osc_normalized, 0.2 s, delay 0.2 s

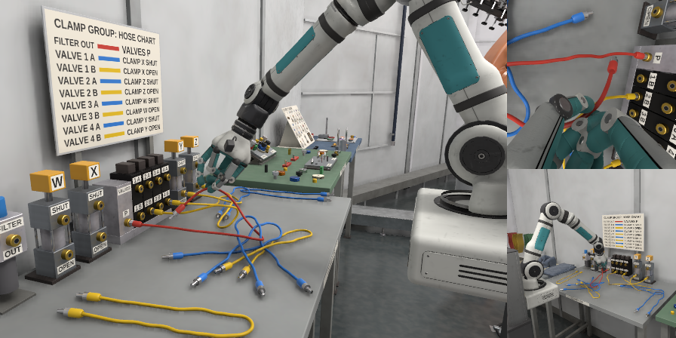R 641 3 142, 41 30 -86, 77 -61 16, 14, tips 0 -9 146, -20 7 93, 16 21 146, -1 10 146, 12 4 124. Base. Camera 159 806 393, 40 -89 -22, -91 -41 1

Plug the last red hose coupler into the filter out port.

[-0.005, -0.010, -0.006, -0.013, 0.010, 0.007, 1.00, 0.000, 0.000, 0.000, 0.000, 0.000, 0.000, 0.000, 0.000, 0.000, 0.000, 0.000, 0.000, 0.000, 0.000, 0.000, 0.000, 0.000, 0.000]
